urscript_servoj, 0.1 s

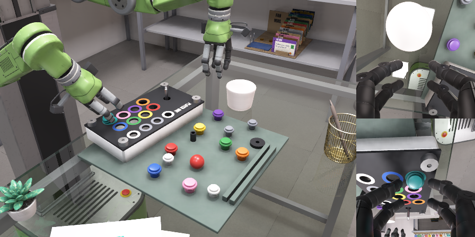R joints 3 -41 47 111 89 -141 -103, 338 -75 90, 10 53 -84, -98 18 0, 39, tips 18 -28 147, 18 27 147, -18 27 147, -18 -28 146. L joints 4 -19 90 39 124 143 -141, 495 229 119, 0 0 -100, 16 -99 0, 40, tips 19 28 147, 18 -28 147, -18 -28 147, -18 28 147. Torso joints 643. Base. Camera 912 -600 551, -47 69 -55, 84 55 -2
servoj([0.0503, -0.7101, 0.8279, 1.9453, 1.5608, -2.4606, -1.8061]) # right
rq_move(176) # right
set_thumb([0.018, -0.028, 0.147]) # right
set_index([0.018, 0.027, 0.147]) # right
set_middle([-0.018, 0.027, 0.147]) # right
set_ring([-0.018, -0.028, 0.146]) # right
servoj([0.0737, -0.3310, 1.5675, 0.6881, 2.1632, 2.4891, -2.4626]) # left
rq_move(174) # left
set_thumb([0.019, 0.028, 0.147]) # left
set_index([0.018, -0.028, 0.147]) # left
set_middle([-0.018, -0.028, 0.147]) # left
set_ring([-0.018, 0.028, 0.147]) # left
set_torso([0.643])
set_base([0.000, 0.000, 0.0000])

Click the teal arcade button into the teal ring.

servoj([0.0404, -0.7131, 0.8144, 1.9305, 1.5075, -2.4004, -1.8605]) # right
set_index([0.018, 0.028, 0.147]) # right
set_ring([-0.018, -0.027, 0.146]) # right
servoj([0.0738, -0.3319, 1.5463, 0.7015, 2.1764, 2.4719, -2.4496]) # left
rq_move(175) # left
set_middle([-0.018, -0.027, 0.147]) # left
set_torso([0.649])
set_base([0.000, 0.000, -0.0001])
